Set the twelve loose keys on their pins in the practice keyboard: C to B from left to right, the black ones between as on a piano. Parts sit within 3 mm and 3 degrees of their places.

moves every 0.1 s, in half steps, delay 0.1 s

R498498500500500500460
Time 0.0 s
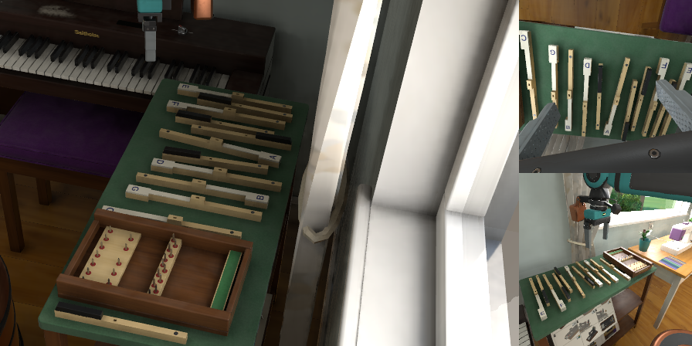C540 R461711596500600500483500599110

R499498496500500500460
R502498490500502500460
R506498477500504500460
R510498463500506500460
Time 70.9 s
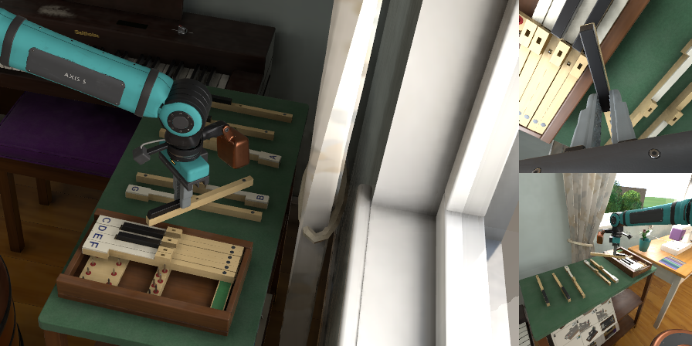C540 R484758525500600501448499585011

R452498407497574501500
R453496410498574499500
R456498417498566500500
R462498429498558500500
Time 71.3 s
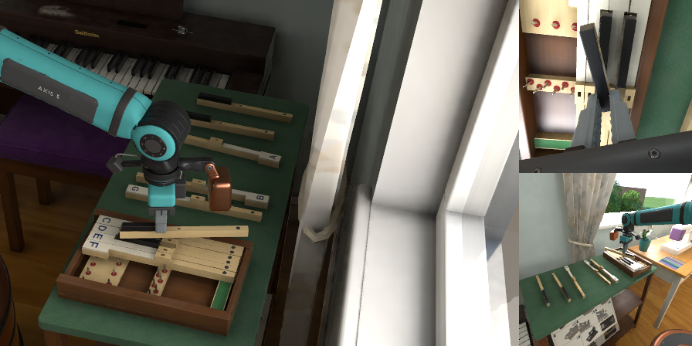C540 R475759507500600501495499600011

R472504448498542500500
R483510467498526500500
R492508485500512500500
hold
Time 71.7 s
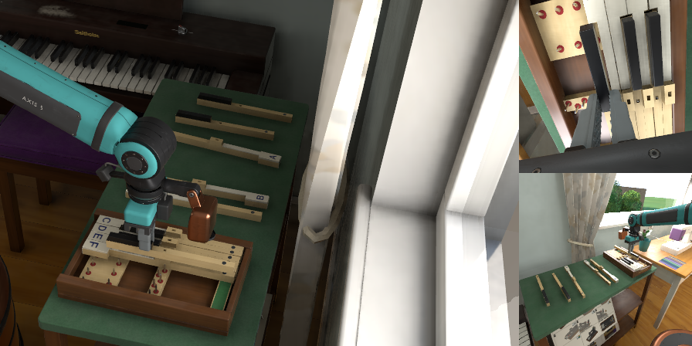C540 R470760498500600500519500598011

hold
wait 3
R497498503
R497498505
hold
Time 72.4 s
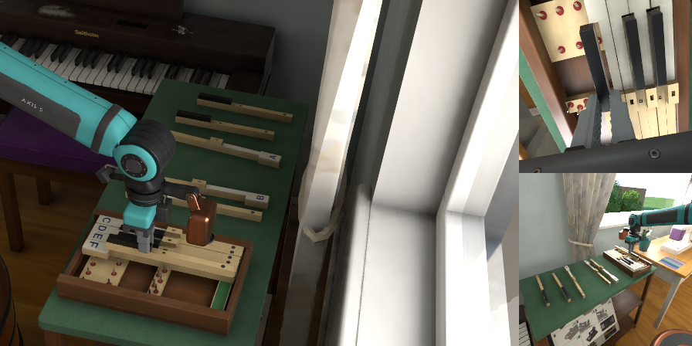C540 R470761498499600501521499598011

hold
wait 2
R500498502
R502502502
R502506502
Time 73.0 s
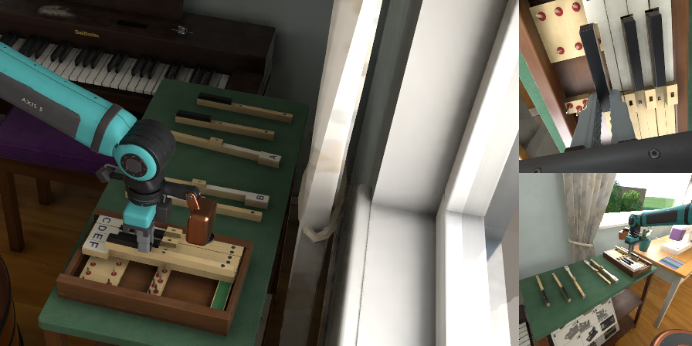C540 R470761498499600501521499598011

R500508500
R498508500
R496510501
R498510502
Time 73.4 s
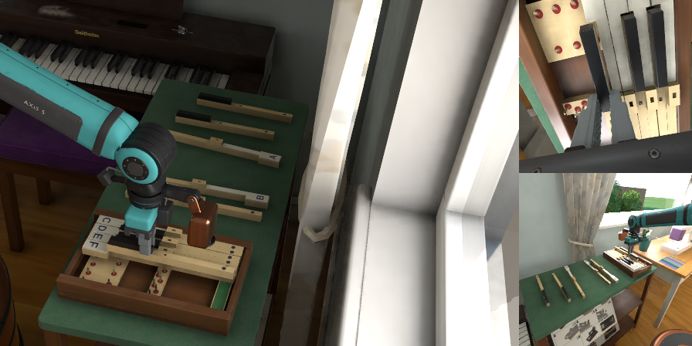C540 R470763498499600501521499598011

R498510502
R498510502
R496510501
R496510501
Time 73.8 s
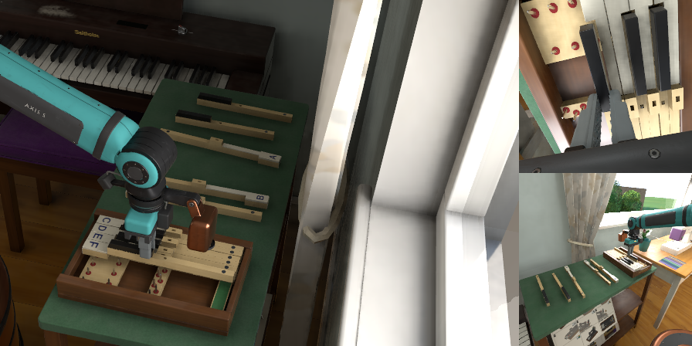C540 R470765498499600501521500598011

R498510500
R498510500
R498510500
R498510502
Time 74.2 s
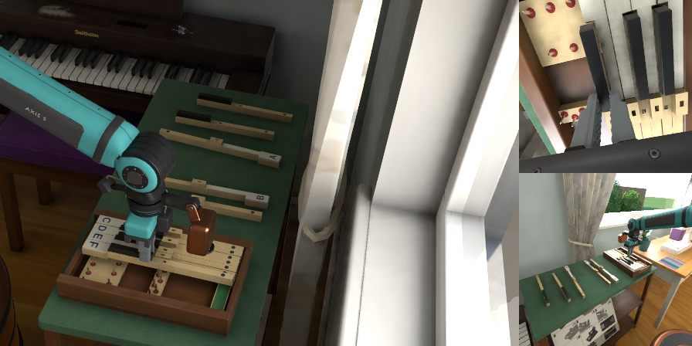C540 R470767498499600501521499598011

R498506502
hold
R498498500
hold
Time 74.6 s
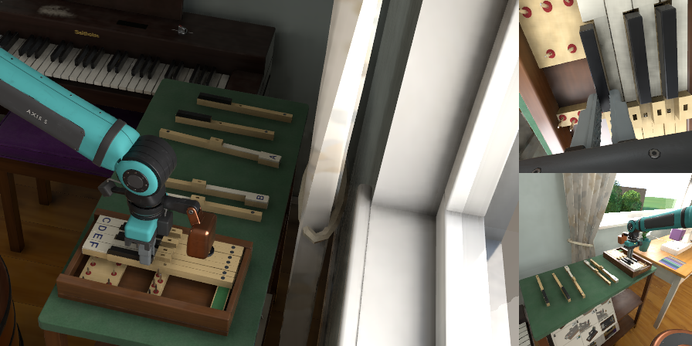C540 R470769498499600501521500598011

hold
R498498500498500498515
R498498500498500498505
hold
hold
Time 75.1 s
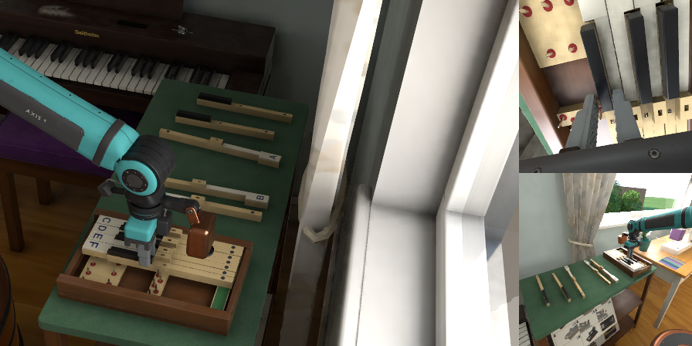C540 R470769498500600500521500598016

R498490502
R498476502
R500468508500500500506
R504468520
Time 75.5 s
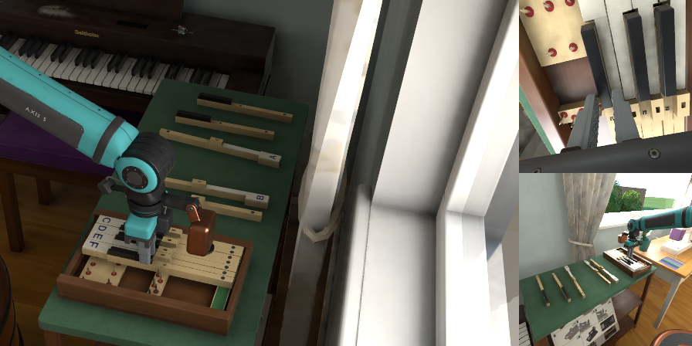C540 R470767498500600500521500598018

R512476538
R523486560
R530494583
R538498600
